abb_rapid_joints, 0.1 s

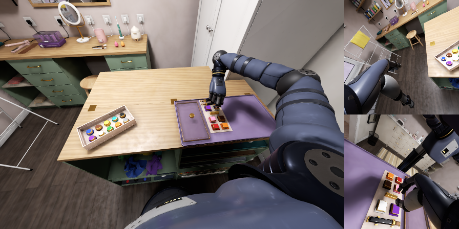R joints 82 60 -91 72 118 -115 -136, 436 -409 78, -11 6 -99, -88 45 12, 19, tips 15 30 124, 23 64 125, 6 64 125, -10 41 66, -21 39 60. L joints 85 96 -47 126 87 -94 44, 381 421 309, 0 0 -100, -97 -26 0, 96, tips 15 12 123, 21 -106 124, 4 -106 125, -13 -107 122, -28 -104 102. Torso joints 687. Camera 120 -28 532, 58 -23 -78, -37 -93 0
T_ROB_R: MoveAbsJ [82.4,59.7,-90.7,71.8,118.0,-115.4,-136.1], vmax, fine, tool0;
T_ROB_R: g_MoveTo 19.2;
T_ROB_R: Set_thumb [14.9,29.6,124.5];
T_ROB_R: Set_index [23.5,63.6,125.3];
T_ROB_R: Set_middle [6.0,63.9,125.0];
T_ROB_R: Set_ring [-9.9,40.5,66.1];
T_ROB_R: Set_little [-21.0,39.3,59.7];
T_ROB_L: MoveAbsJ [85.1,95.5,-46.8,126.0,86.6,-94.4,43.7], vmax, fine, tool0;
T_ROB_L: g_MoveTo 96.0;
T_ROB_L: Set_thumb [15.0,12.0,123.1];
T_ROB_L: Set_index [21.1,-105.7,124.2];
T_ROB_L: Set_middle [4.0,-106.2,125.3];
T_ROB_L: Set_ring [-12.6,-106.9,121.5];
T_ROB_L: Set_little [-28.2,-104.4,102.2];
Set_torso [686.9];

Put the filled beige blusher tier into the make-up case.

T_ROB_R: MoveAbsJ [88.3,58.4,-100.9,74.4,117.6,-115.1,-144.1], vmax, fine, tool0;
T_ROB_R: g_MoveTo 18.9;
T_ROB_R: Set_thumb [15.3,30.2,124.3];
T_ROB_R: Set_index [23.5,63.7,125.3];
T_ROB_R: Set_middle [6.0,63.2,125.6];
T_ROB_R: Set_ring [-9.9,40.2,65.4];
T_ROB_R: Set_little [-20.7,39.3,59.8];
T_ROB_L: MoveAbsJ [85.0,95.6,-46.9,126.1,86.5,-94.2,43.8], vmax, fine, tool0;
